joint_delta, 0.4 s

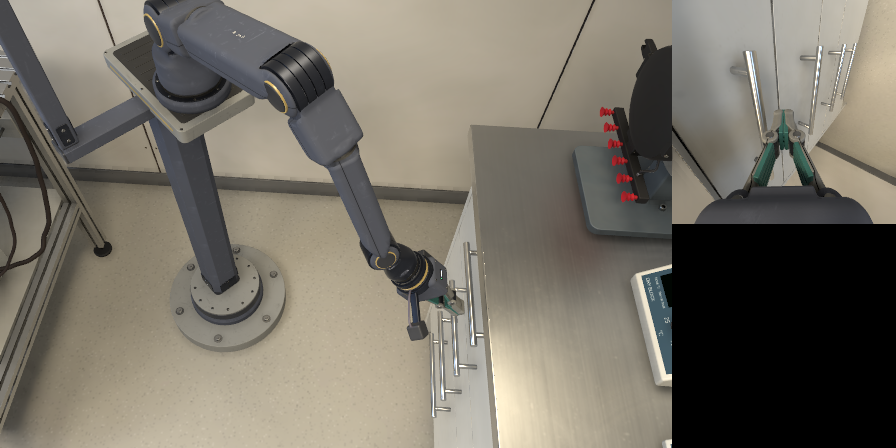R joints 3 67 9 92 -68 -21 115, 653 133 790, 45 45 -77, -54 -54 -64, 0. Camera 843 -337 1725, -40 38 -83, 66 75 2

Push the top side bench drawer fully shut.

R498508511480481516521500
